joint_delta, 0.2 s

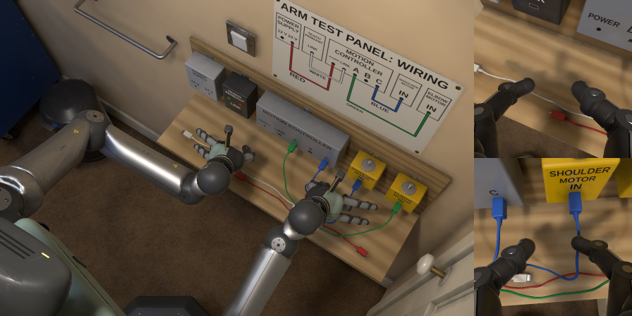R joints 18 -4 -12 99 15 -76 76, 691 -132 162, 66 9 -75, 17 -99 4, 37, tips 0 -28 145, 23 102 129, 0 27 146, -23 102 129. L joints 56 27 -92 102 62 -106 136, 607 152 152, 60 37 -71, 50 -87 -3, 37, tips 0 28 145, 23 -103 129, 0 -27 146, -23 -103 129. Torso joints 820. Base. Camera 227 -324 1395, 26 33 -91, 71 -70 -5

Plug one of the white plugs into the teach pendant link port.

R506542373513589482554500t500500499i500500500m500500500r500500500 L534542439533494446604501t500500500i500500500m500500500r500500500 B500500500
